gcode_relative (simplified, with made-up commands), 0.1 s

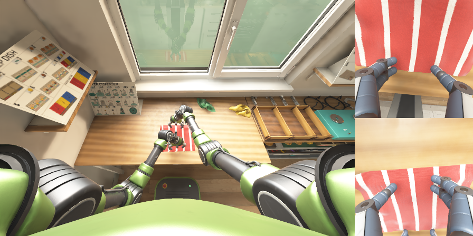R 573 9 813, 0 -2 -100, 4 -100 2, 70, tips 0 -44 146, 12 43 146, -12 42 147. L 394 2 812, 0 1 -100, 4 -100 -1, 70, tips 0 44 145, 12 -43 146, -12 -43 147. Base. Head 0 58. Camera 103 0 1708, 53 0 -85, 0 -100 0

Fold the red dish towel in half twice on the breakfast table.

T1 G91 G1 X0.0 Y0.1 Z-1.9
T2 G91 G1 X-0.2 Y0.2 Z-1.6 A0.0 B0.0 C0.0 S69.8
